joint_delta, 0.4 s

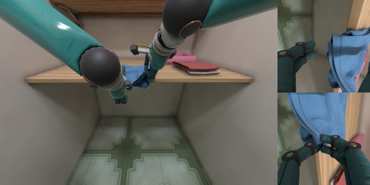R joints 104 49 -89 118 25 -73 103, 577 -25 853, 77 18 -61, 61 2 79, 0, tips 0 -14 146, 12 2 142, -12 0 141. L joints 108 43 -111 116 -161 78 126, 554 83 764, 79 1 -62, 62 2 79, 108, tips 0 101 129, 12 -24 147, -12 -25 147. Torso joints 397. Base. Head 2 28. Camera 189 3 951, 88 3 -47, 3 -100 0

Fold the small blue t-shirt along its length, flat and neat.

Rt500502499i500496497m500498498 L500503504480503479488501t500500500i500500500m500501500 B500500500 E500500
